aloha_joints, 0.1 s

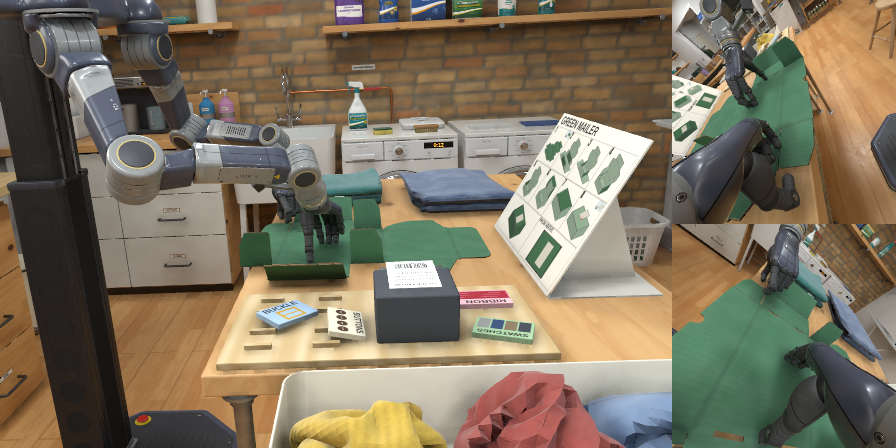R joints 39 47 -79 65 82 -61 -67, 509 -104 874, 2 3 -100, 18 98 4, 96, tips 15 -14 121, 21 105 124, 4 106 125, -12 107 122, -28 104 102. L joints 75 36 -100 91 68 -59 -56, 406 135 866, 2 -5 -100, -36 93 -5, 25, tips 17 -19 107, 16 -75 108, 7 -43 74, -10 -40 66, -21 -39 59. Torso joints 695. Base. Camera 627 -1327 1283, -6 96 -28, 100 5 -5
[1.309, 0.632, -1.747, 1.593, 1.186, -1.030, -0.969, 0.26, 0.017, -0.019, 0.107, 0.016, -0.075, 0.108, 0.007, -0.043, 0.074, -0.010, -0.040, 0.066, -0.021, -0.039, 0.059, 0.688, 0.825, -1.372, 1.139, 1.437, -1.064, -1.170, 1.00, 0.015, -0.014, 0.121, 0.021, 0.105, 0.124, 0.004, 0.106, 0.125, -0.012, 0.107, 0.122, -0.028, 0.104, 0.102, 0.695, 0.000, 0.000, 0.000]

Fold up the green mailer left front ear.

[1.301, 0.622, -1.747, 1.564, 1.187, -1.017, -0.990, 0.26, 0.016, -0.019, 0.107, 0.016, -0.075, 0.108, 0.007, -0.043, 0.074, -0.010, -0.040, 0.066, -0.021, -0.039, 0.059, 0.673, 0.813, -1.374, 1.102, 1.437, -1.053, -1.187, 0.94, 0.016, -0.008, 0.123, 0.021, 0.106, 0.125, 0.003, 0.102, 0.128, -0.012, 0.107, 0.122, -0.028, 0.105, 0.102, 0.694, 0.000, 0.000, 0.000]
